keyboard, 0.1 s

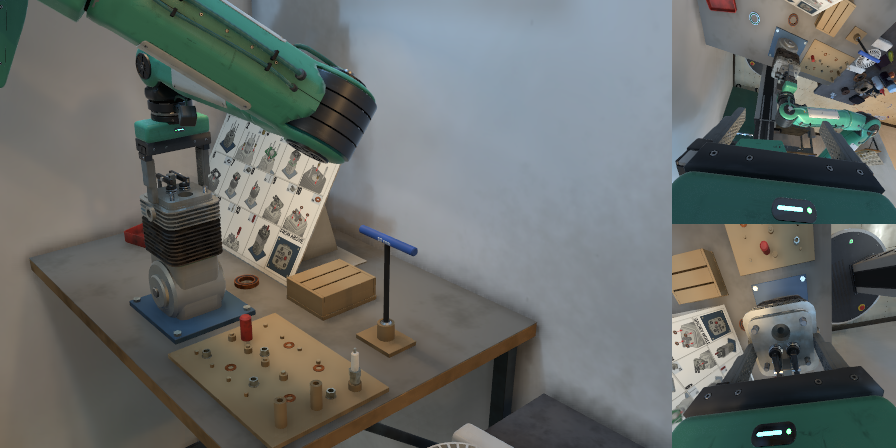R -266 392 1129, 0 100 0, -78 0 -63, 82. L -169 51 1317, -28 83 -48, 79 -9 -61, 110. Base. Camera 610, 0 38 93, 100 1 0

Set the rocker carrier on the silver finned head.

R> z16
